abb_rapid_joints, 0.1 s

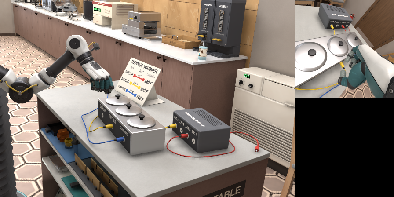R joints 44 3 92 -21 -101 35, 584 -310 159, 5 5 -100, 71 -71 0, 14, tips 17 26 107, 17 67 108, 6 44 74, -10 40 66, -21 39 60. Torso joints 332. Base. Camera 422 -1618 600, 25 91 -33, 97 -25 5
MoveAbsJ [43.6,2.6,92.0,-20.6,-101.5,35.3], vmax, fine, tool0;
g_MoveTo 13.9;
Set_thumb [17.3,26.5,106.8];
Set_index [17.4,67.1,107.9];
Set_middle [6.3,43.8,74.0];
Set_ring [-9.6,40.2,66.2];
Set_little [-21.2,39.1,59.6];
Set_torso [331.6];
Set_base [0.0,0.0,0.0];

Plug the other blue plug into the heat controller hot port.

MoveAbsJ [43.7,2.5,91.9,-20.8,-101.4,35.3], vmax, fine, tool0;
g_MoveTo 14.0;
Set_thumb [17.2,26.3,106.8];
Set_index [16.9,67.4,107.1];
Set_middle [6.6,43.2,73.4];
Set_ring [-9.6,40.2,65.6];
Set_little [-20.9,39.2,58.8];
Set_base [0.0,3.3,3.4];
